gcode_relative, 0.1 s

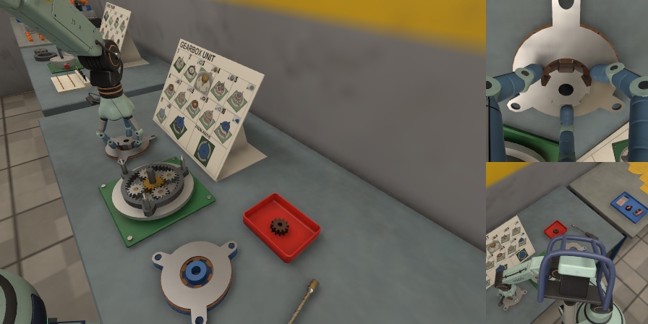R 231 439 29, 0 0 -100, 94 34 0, 59, tips 0 -38 147, 32 19 146, -33 19 146. Base. Camera 350 -281 465, 28 73 -62, 94 -33 3

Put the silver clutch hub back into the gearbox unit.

G91 G1 X0.0 Y0.0 Z0.0 A0.0 B0.0 C0.0 S59.7
